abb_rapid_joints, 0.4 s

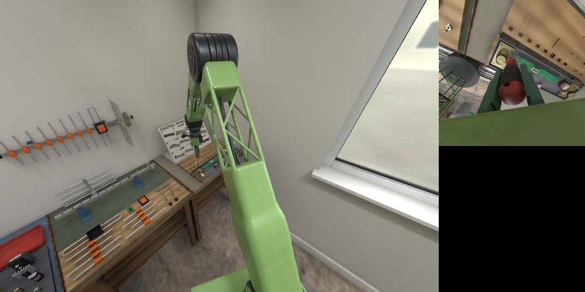R joints -7 36 104 0 40 -70, 829 92 161, 0 -1 -100, 98 -22 0, 32. Torso joints 615. Base. Camera 25 170 760, 79 -23 -56, -28 -96 0
MoveAbsJ [-6.9,36.4,104.1,-0.5,39.6,-70.0], vmax, fine, tool0;
g_MoveTo 32.3;
Set_torso [614.8];
Set_base [0.0,0.0,0.0];

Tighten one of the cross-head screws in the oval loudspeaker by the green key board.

MoveAbsJ [-6.9,36.6,104.2,-0.5,39.3,-69.9], vmax, fine, tool0;
g_MoveTo 0.5;
